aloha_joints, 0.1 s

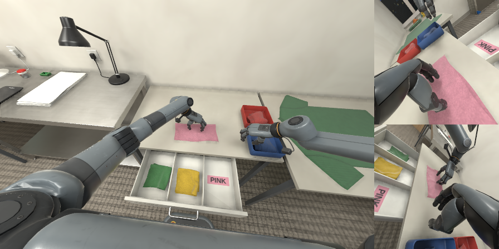R joints 71 90 -109 104 -27 20 85, 508 -269 939, 14 -3 -99, 43 90 4, 32, tips 16 23 123, 26 72 125, 6 72 125, -13 40 67. L joints 52 17 -46 53 81 -62 -60, 631 4 845, -1 -1 -100, -7 100 -1, 57, tips 16 -10 123, 27 -83 125, 6 -84 124, -13 -40 67. Torso joints 734. Base. Head 6 50. Camera 127 8 1484, 64 7 -77, 10 -99 0
[0.912, 0.294, -0.811, 0.933, 1.412, -1.090, -1.041, 0.59, 0.016, -0.010, 0.123, 0.027, -0.083, 0.125, 0.006, -0.084, 0.124, -0.013, -0.040, 0.067, 1.231, 1.568, -1.900, 1.814, -0.480, 0.358, 1.488, 0.34, 0.016, 0.023, 0.123, 0.026, 0.072, 0.125, 0.006, 0.072, 0.125, -0.013, 0.040, 0.067, 0.734, 0.000, 0.000, 0.000, 0.104, 0.874]

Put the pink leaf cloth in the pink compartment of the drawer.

[0.916, 0.267, -0.811, 0.875, 1.416, -1.073, -1.080, 0.59, 0.016, -0.010, 0.123, 0.027, -0.084, 0.125, 0.006, -0.084, 0.124, -0.013, -0.040, 0.067, 1.230, 1.568, -1.900, 1.814, -0.479, 0.358, 1.488, 0.34, 0.017, 0.022, 0.123, 0.026, 0.071, 0.125, 0.006, 0.071, 0.124, -0.013, 0.040, 0.067, 0.734, 0.000, 0.000, 0.000, 0.104, 0.874]
